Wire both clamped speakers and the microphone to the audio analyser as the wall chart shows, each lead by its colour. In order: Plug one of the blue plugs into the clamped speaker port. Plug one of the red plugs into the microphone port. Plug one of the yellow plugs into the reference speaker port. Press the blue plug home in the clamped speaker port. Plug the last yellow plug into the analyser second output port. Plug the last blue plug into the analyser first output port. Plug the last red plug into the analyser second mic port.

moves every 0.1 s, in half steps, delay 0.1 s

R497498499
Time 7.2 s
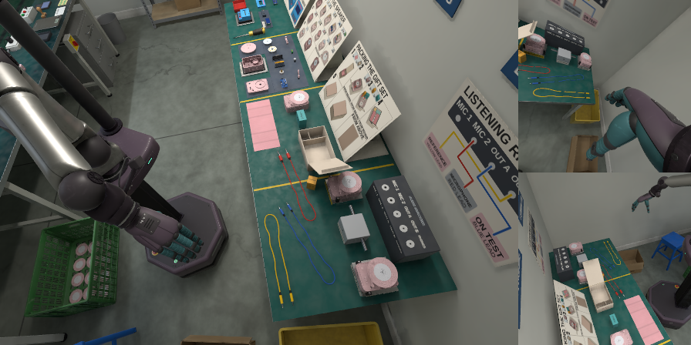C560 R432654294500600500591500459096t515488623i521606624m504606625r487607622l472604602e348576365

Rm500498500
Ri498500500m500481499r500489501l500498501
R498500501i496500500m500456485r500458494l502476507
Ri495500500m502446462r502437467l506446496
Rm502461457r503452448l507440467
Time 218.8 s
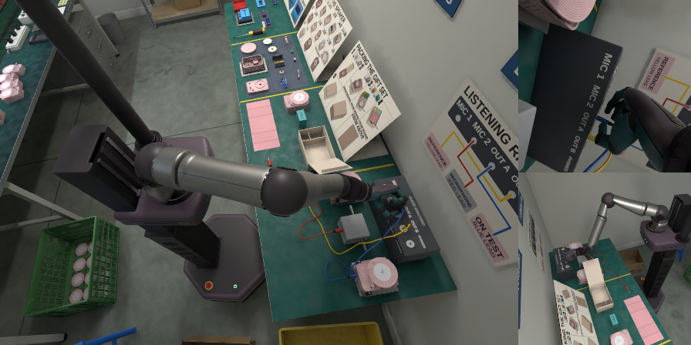C560 R590713324561539431574504567010t517529607i517565608m506544574r490540566l479539560e497619304

R474462512512490504500
R474450505520492508500
R475444502528494513500
R474442500532494515500
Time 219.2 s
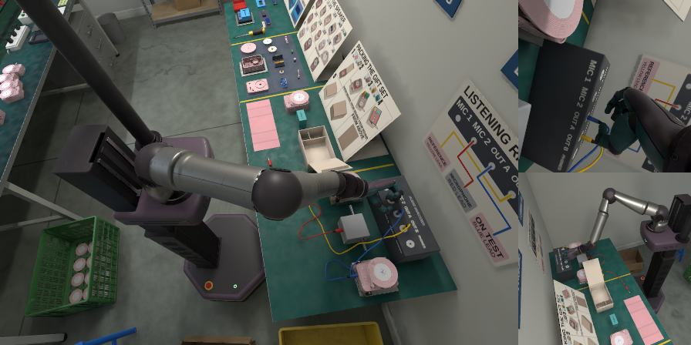C560 R586707327564546438569501572010t517529607i517565608m506544574r490540566l479539560e492611299

R471444500532494515500
R468452499532498515500
R464462500530504516500e461456473
R459470503530510516500
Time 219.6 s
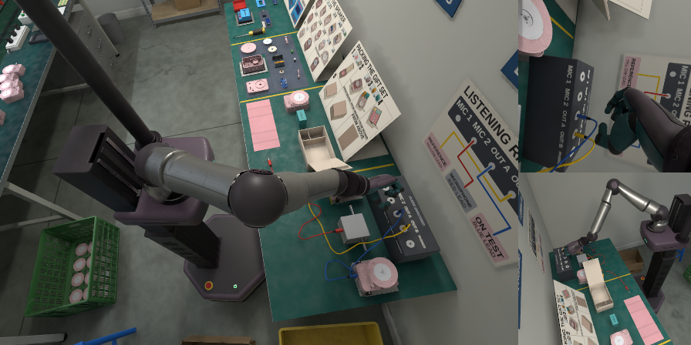C560 R582699327561560448568494573010t517529607i517565608m506544574r490540566l479539560e485603294

R453474505528512517500
R447476503528514517500
R443476501528512517500
R439478502527512516500
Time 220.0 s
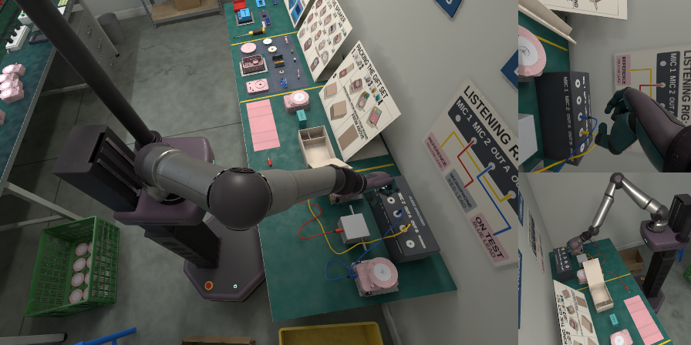C560 R574695328551574457573489567010t517529607i517565608m506544574r490540566l479539560e479595291

R436478501527512516500e455464482
R433482503528512517500
R430484503528514517500
R428488507528514517500t500497500i500503500
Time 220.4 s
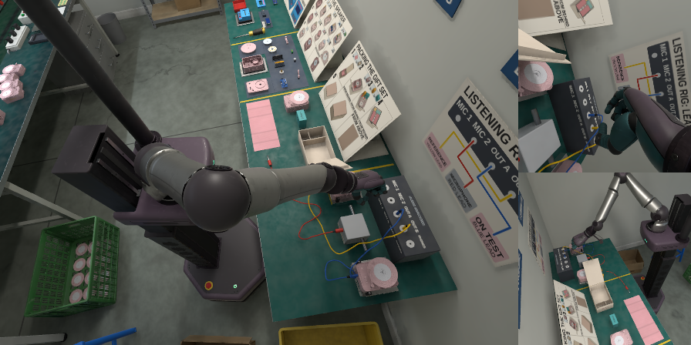C560 R563692329541585467579485559010t517529607i517565608m506544574r490540566l479539560e471589288

R428490507528512517500
R429492508528512517500
R430494510530512516500
R428498511528512517500e458494473
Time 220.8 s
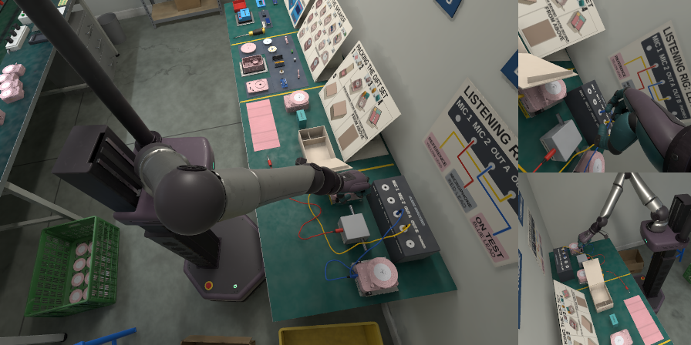C560 R550690331529593480585484550014t517527607i517568608m506544574r490540566l479539560e463583286

R426504515527512516500
R423510517527512516500
R419518522527512516500
R418522528527512516500
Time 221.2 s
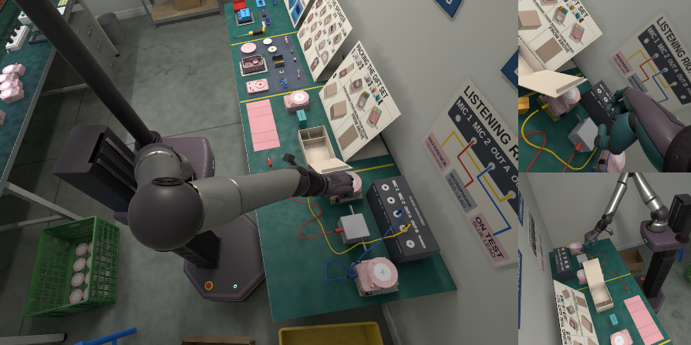C560 R537691334519598494590485541014t517526607i517568608m506544574r490540566l479539560e456583280

R419522529524510515500
R420522531523510513500
R421524533523510513500
R421526540524510515500
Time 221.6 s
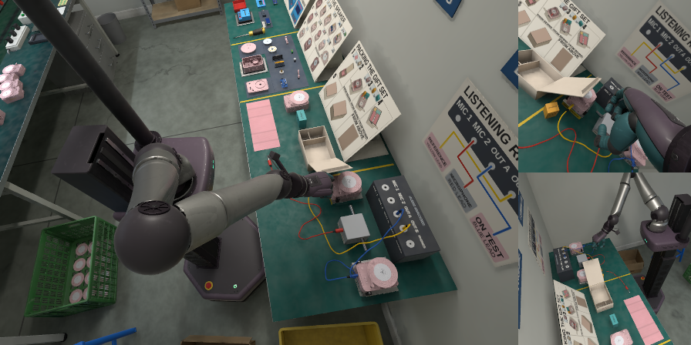C560 R521696340510599510594488531014t517526607i517568608m506544574r490540566l479539560e450590271

R423528543524510515500
R429530549524510515500e495580453
R435534554524512515500
R441536560522510512500
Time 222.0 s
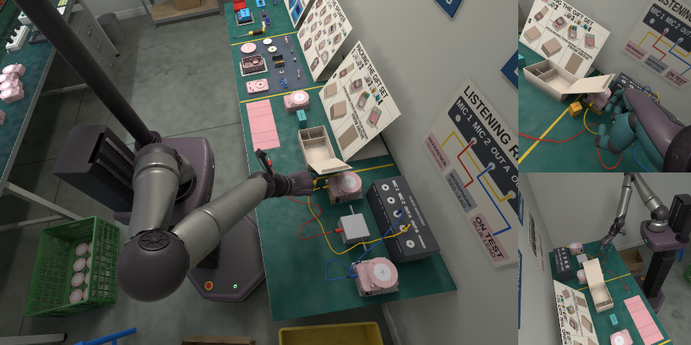C560 R510700347503597523597491525014t517526607i517568608m506544574r490540566l479539560e448598265

R448538563518508510500
R451538568512504507500
R456538572509504506500
R458538575508504504500
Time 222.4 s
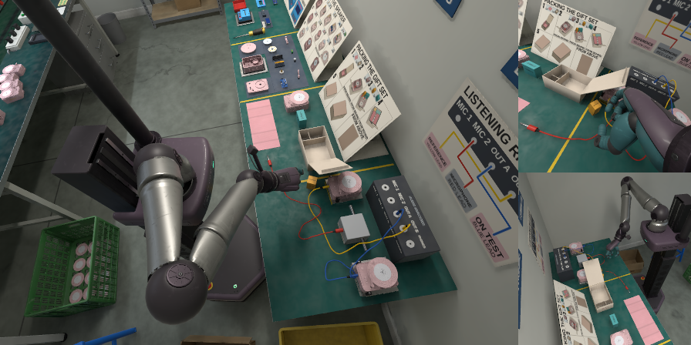C560 R500706358498594534598495519014t517526607i517568608m506544574r490540566l479539560e452617259

R463538575509504506500e557618518
R466542572509504506500
R468544571508504504500
R468548571508504504500
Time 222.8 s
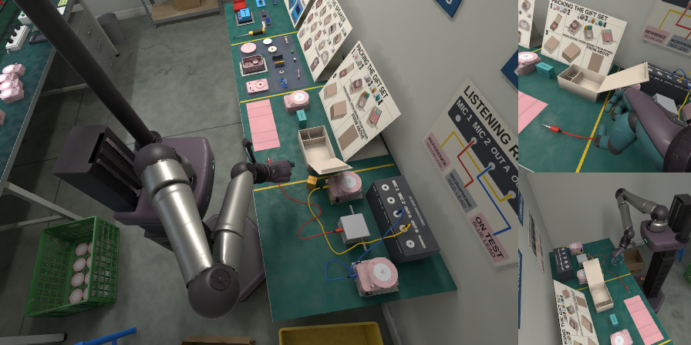C560 R494713371496592539599498516014t517526607i517568608m506544574r490540566l479539560e463637262

R470548570508504504500
R470550570508504504500e533608550
R470554567
R474556562e543574565
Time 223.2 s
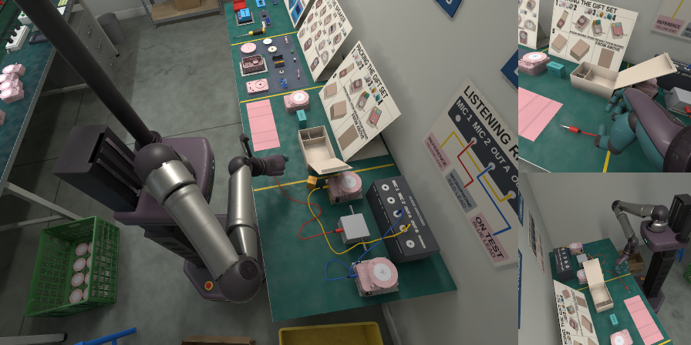C560 R489722384494590544599500514014t517526607i517568608m506544574r490540566l479539560e471656270

R479554555e554542568
R485548546e557518565
R488542537e543514555
R491534527
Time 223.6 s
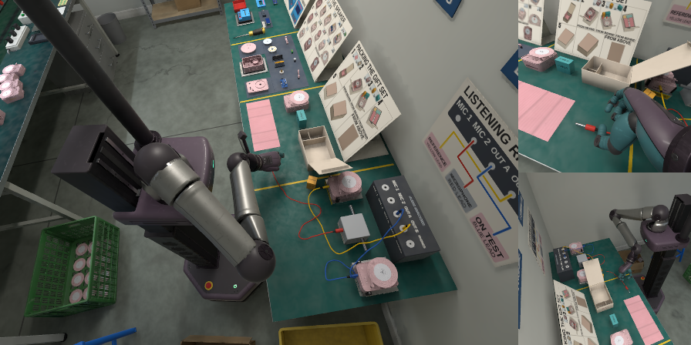C560 R485732395494589544599500513014t517526607i517568608m506544574r490540566l479539560e481667283

R492524520
R493516512
hold
hold
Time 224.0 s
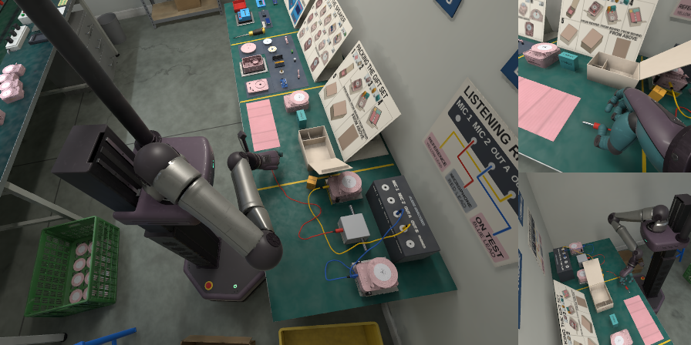C560 R484736398494589544599500513014t517526607i517568608m506544574r490540566l479539560e482669287

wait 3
R498504501e507494503
R498510501e513492508
R497520502e516492513
R497524502503500501500e514496515
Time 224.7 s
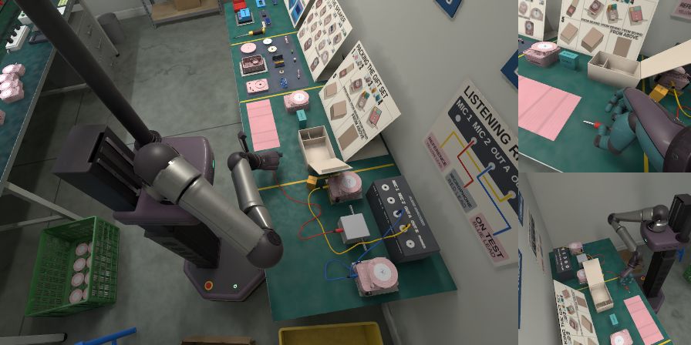C560 R484738399494589544599500513014t517526607i517568608m506544574r490540566l479539560e483669288

R498528504
R499528503
R499528503e502508511
R498528501e507502514
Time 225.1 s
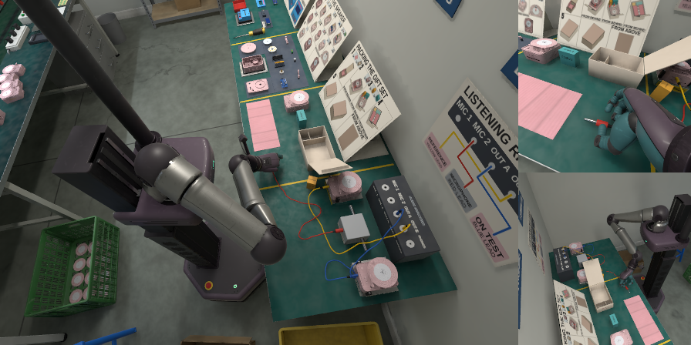C560 R484742399494589545599500513014t517526607i517568608m506544574r490540566l479539560e485669290

R497530499e511498517
R497528499e511500517
R496524498
R497518499
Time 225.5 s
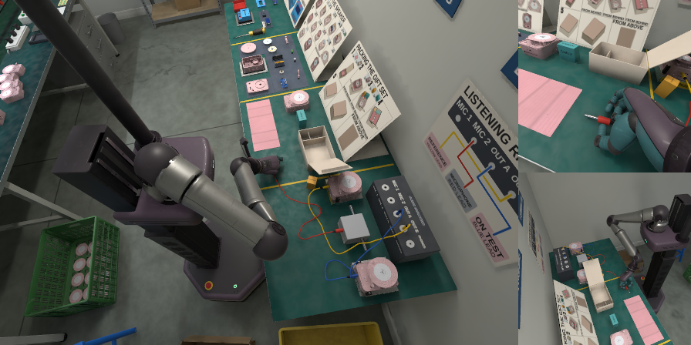C560 R484748400494589545599500513014t517526607i517568608m506544574r490540566l479539560e487670293

hold
R499504498
hold
hold
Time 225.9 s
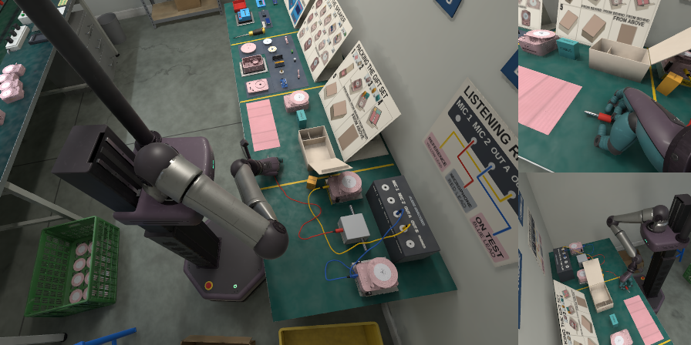C560 R484750400494589545599500513014t517526606i517568608m506544574r490540566l479539560e486671294

hold
R501500497t499499500
R499500496i499500500
hold
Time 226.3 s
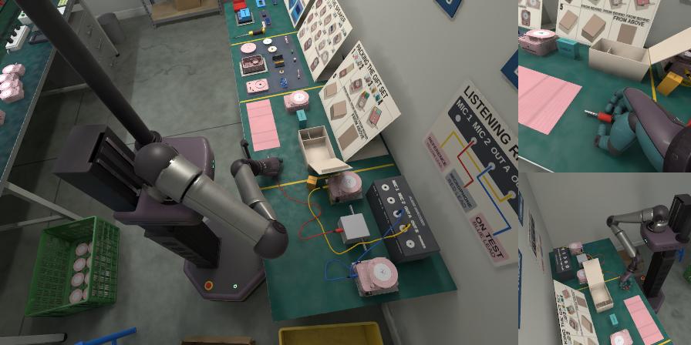C560 R484750400494589545599500513015t518526606i518568608m506544574r490540566l479539560e486670293

R498502497
Rt499500500
Rt500505500i501495500
hold
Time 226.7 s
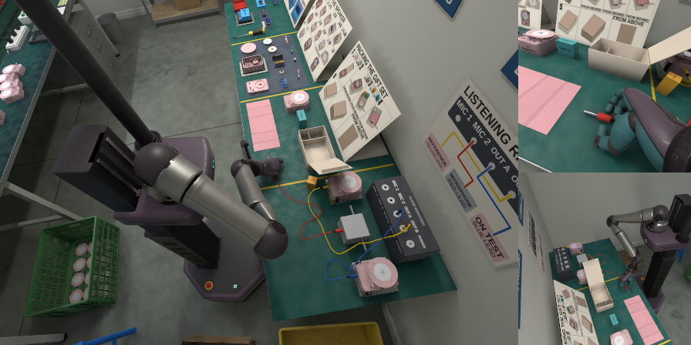C560 R484750399494589545599500513015t518526606i517567608m506544574r490540566l479539560e486670293

Ri501495500
Ri500495500
Rt499502500i500495500
Rt499502500i500495500
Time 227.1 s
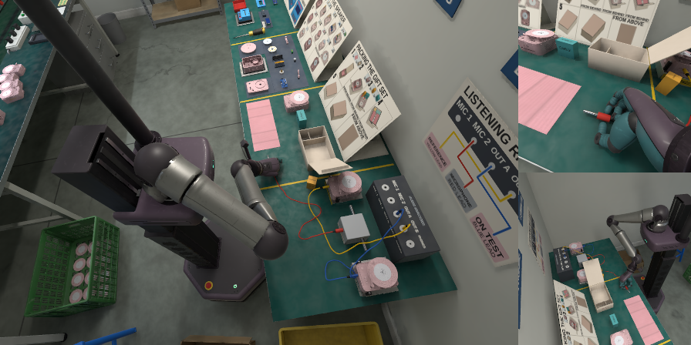C560 R484750399494589545599500513008t518530606i518562608m506544574r490540566l479539560e486670293

Rt499503500i500495500
Rt500501500i500499500
R499500498t500503499i501497499m500500499r500500499l500500499
Rt500506498i501495498m500500497r500500497l500500497
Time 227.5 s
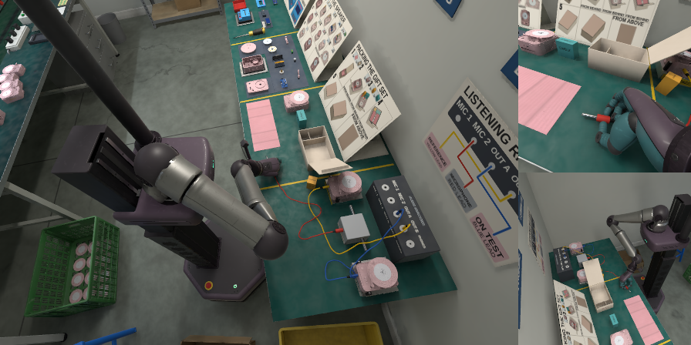C560 R484750399494589545599500513004t518532606i518558608m506544574r490540566l479539560e486670293

Ri501494498l501500497
Ri501494497m500500497r500500497
Rt500506497m500500497r500500497l501500497
Rm500500497
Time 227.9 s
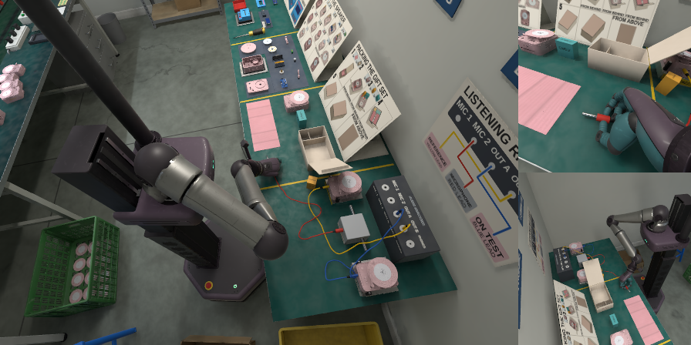C560 R484750399494589545599500513003t518533606i519557608m507544571r490540563l479539557e486670293

Rt500504498i501495498m500500497r500500497l500500498
Rt500502499i500497499m500500497r500501497l500501498
Rr500501498l500501499
Rt500503499i500496499r500502499
